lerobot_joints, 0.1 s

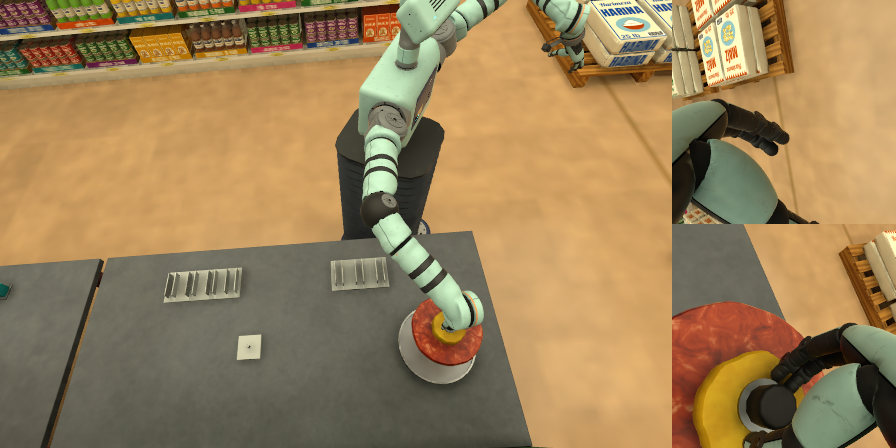R joints 71 92 -93 62 -72 81 79, 404 -603 1058, -20 -27 -94, 57 75 -34, 41, tips 12 13 104, 20 67 105, 5 66 105. L joints 102 82 -81 111 121 -119 70, 438 343 1239, -28 53 -80, -93 6 36, 75, tips 13 4 104, 20 -83 106, 5 -83 105. Torso joints 353. Base. Camera 303 -954 2051, -28 43 -86, 89 46 -6
{"right_j1.pos": 71.4, "right_j2.pos": 92.2, "right_j3.pos": -92.7, "right_j4.pos": 62.1, "right_j5.pos": -71.9, "right_j6.pos": 80.5, "right_j7.pos": 78.7, "right_grip.pos": 51, "right_thumb_x.pos": 12.3, "right_thumb_y.pos": 12.5, "right_thumb_z.pos": 104.4, "right_index_x.pos": 20.2, "right_index_y.pos": 66.7, "right_index_z.pos": 105.2, "right_middle_x.pos": 5.4, "right_middle_y.pos": 66.1, "right_middle_z.pos": 104.9, "left_j1.pos": 101.9, "left_j2.pos": 81.6, "left_j3.pos": -81.2, "left_j4.pos": 111.0, "left_j5.pos": 121.5, "left_j6.pos": -119.1, "left_j7.pos": 69.6, "left_grip.pos": 93, "left_thumb_x.pos": 12.9, "left_thumb_y.pos": 4.2, "left_thumb_z.pos": 104.5, "left_index_x.pos": 19.5, "left_index_y.pos": -83.1, "left_index_z.pos": 105.6, "left_middle_x.pos": 5.5, "left_middle_y.pos": -83.0, "left_middle_z.pos": 105.3, "t1.pos": 353.0, "forward.pos": 0.0, "left.pos": 0.0, "turn_left.pos": 0.0}

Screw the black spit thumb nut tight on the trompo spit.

{"right_j1.pos": 75.0, "right_j2.pos": 88.7, "right_j3.pos": -97.2, "right_j4.pos": 57.2, "right_j5.pos": -74.3, "right_j6.pos": 91.9, "right_j7.pos": 46.6, "right_grip.pos": 51, "right_thumb_x.pos": 12.4, "right_thumb_y.pos": 12.4, "right_thumb_z.pos": 104.4, "right_index_x.pos": 20.2, "right_index_y.pos": 66.5, "right_index_z.pos": 105.2, "right_middle_x.pos": 5.4, "right_middle_y.pos": 66.8, "right_middle_z.pos": 104.9, "left_j1.pos": 102.0, "left_j2.pos": 81.7, "left_j3.pos": -81.2, "left_j4.pos": 111.0, "left_j5.pos": 121.7, "left_j6.pos": -119.2, "left_j7.pos": 69.6, "left_grip.pos": 93, "left_thumb_x.pos": 12.4, "left_thumb_y.pos": 5.2, "left_thumb_z.pos": 104.6, "left_index_x.pos": 19.5, "left_index_y.pos": -83.1, "left_index_z.pos": 105.7, "left_middle_x.pos": 5.5, "left_middle_y.pos": -82.9, "left_middle_z.pos": 105.3, "t1.pos": 351.9, "forward.pos": 0.0, "left.pos": 0.1, "turn_left.pos": 0.0}
